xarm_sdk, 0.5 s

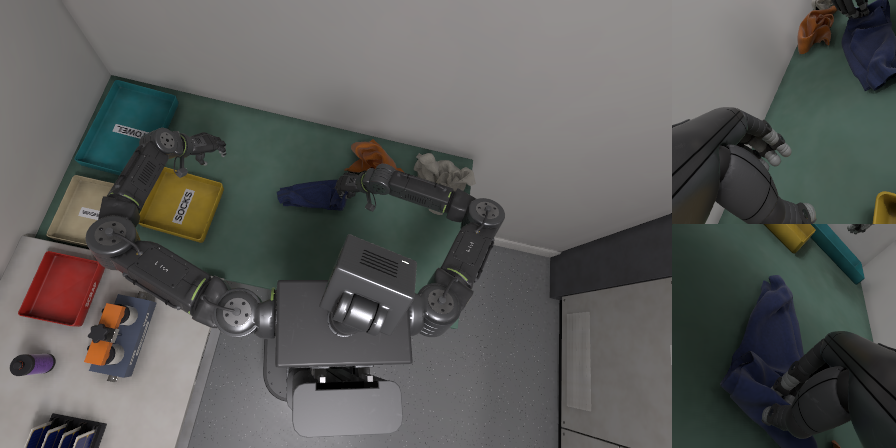R 477 -62 42, -1 -3 -100, 34 94 -3, 3, tips 13 28 105, 18 45 106, 3 43 105, -10 39 102, -23 40 92. L 553 347 132, 5 -7 -100, -54 84 -9, 45, tips 13 -10 104, 18 -68 105, 3 -68 105, -10 -68 102, -23 -70 92. Base. Camera 6 103 1213, 30 -11 -95, -2 -99 11
right.set_servo_cartesian([477.3, -62.3, 41.6, -178.4, 0.1, 160.0])
right.set_gripper_position(35)
right.move_thumb(12.8, 28.0, 105.2)
right.move_index(17.7, 44.7, 106.2)
right.move_middle(2.9, 43.1, 105.3)
right.move_ring(-10.5, 38.8, 102.1)
right.move_little(-23.3, 39.6, 92.1)
left.set_servo_cartesian([553.2, 347.0, 132.1, -175.0, 0.0, -147.5])
left.set_gripper_position(479)
left.move_thumb(12.8, -10.1, 104.4)
left.move_index(17.9, -68.3, 105.2)
left.move_middle(3.2, -68.0, 105.0)
left.move_ring(-10.3, -68.2, 102.2)
left.move_little(-22.8, -70.2, 92.0)
base.move(0.0, 0.0, 0.0)

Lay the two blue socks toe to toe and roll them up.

right.set_servo_cartesian([481.9, -52.6, 57.2, -156.6, 0.1, 165.6])
right.set_gripper_position(0)
right.move_thumb(14.4, 47.2, 97.7)
right.move_index(16.8, 33.9, 101.7)
right.move_middle(3.5, 38.9, 103.1)
right.move_ring(-10.5, 38.6, 102.1)
right.move_little(-23.2, 39.6, 92.1)
left.set_servo_cartesian([553.2, 347.1, 132.1, -175.0, 0.0, -147.5])
left.set_gripper_position(478)
left.move_thumb(12.9, -10.3, 104.2)
left.move_index(17.5, -69.1, 105.2)
left.move_middle(3.2, -68.2, 105.0)
left.move_ring(-10.3, -68.2, 102.0)
left.move_little(-22.8, -70.3, 91.9)
base.move(0.0, 0.1, 0.0)
